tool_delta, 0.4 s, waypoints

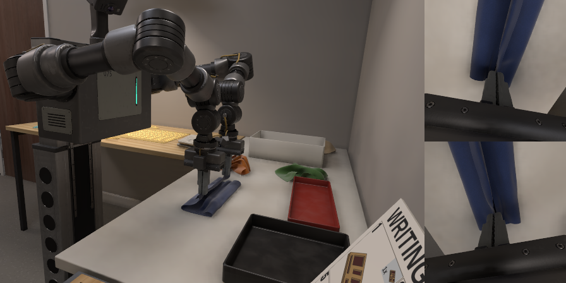R -11 324 787, 0 100 1, 93 0 -38, 2. L 66 326 972, 0 100 0, -92 0 38, 2. Base. Camera 1161, 1 22 98, 100 -5 0

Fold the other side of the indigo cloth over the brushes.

R499535504499500500499 L500466504500500500498 B500500500
